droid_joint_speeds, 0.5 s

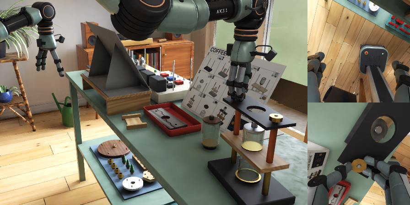R joints 17 44 71 42 -94 163, 471 -551 242, 0 0 -100, -100 -8 0, 19, tips 0 -20 144, 12 18 146, -12 13 146. L joints -4 0 111 0 -106 90, 389 239 193, 0 0 -100, 0 -100 0, 126, tips 0 75 145, 12 -74 147, -12 -74 147. Torso joints 940. Base. Camera -304 -889 525, 72 60 -36, 64 -77 0

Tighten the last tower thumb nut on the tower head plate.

[0.00, 0.00, 0.01, 0.00, 0.00, 0.00, 0.59, 0.000, -0.032, 0.002, 0.000, 0.031, 0.002, 0.000, 0.040, 0.003, 0.00, 0.00, 0.00, 0.00, 0.00, 0.00, 0.00, 0.000, 0.000, 0.000, 0.000, 0.000, 0.000, 0.000, 0.000, 0.000, 0.000, 0.000, 0.000, 0.000]
